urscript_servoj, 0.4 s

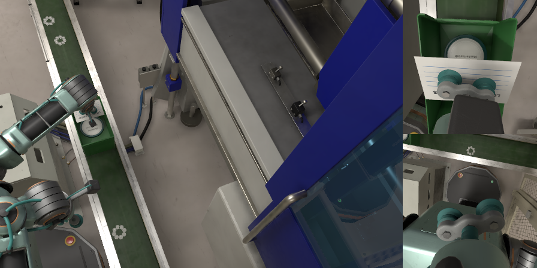R joints 165 18 88 104 77 -68 165, 278 -35 786, 10 14 -99, 42 -90 -8, 40. L joints 99 22 -30 90 -10 3 54, 426 614 162, 7 33 -94, 98 -21 0, 0. Torso joints 513. Camera 355 -349 1723, 29 38 -88, 91 -39 13
servoj([2.8743, 0.3168, 1.5336, 1.8188, 1.3384, -1.1899, 2.8804]) # right
rq_move(0) # right
servoj([1.7304, 0.3927, -0.5202, 1.5714, -0.1774, 0.0576, 0.9484]) # left
rq_move(255) # left
set_torso([0.513])

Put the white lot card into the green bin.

servoj([1.6778, 0.5354, -0.4770, 1.3786, -0.3460, -0.1896, 0.8837]) # left
